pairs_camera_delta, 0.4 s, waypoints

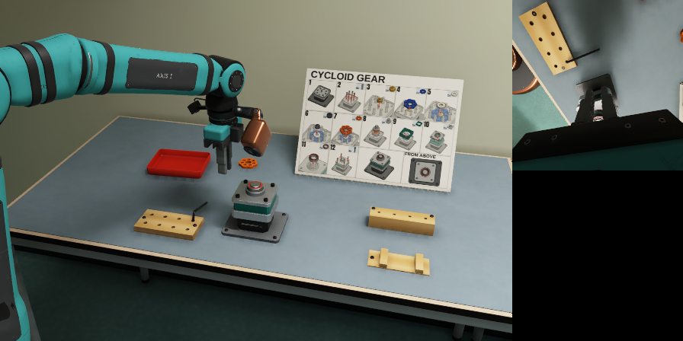R -75 -9 1259, 0 87 49, 38 -46 81, 14. Camera 749, -1 -87 -49

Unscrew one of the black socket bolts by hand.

position x=+22 y=-5 z=-5 rotation rx=+0.2 ry=+24.9 rz=+14.2
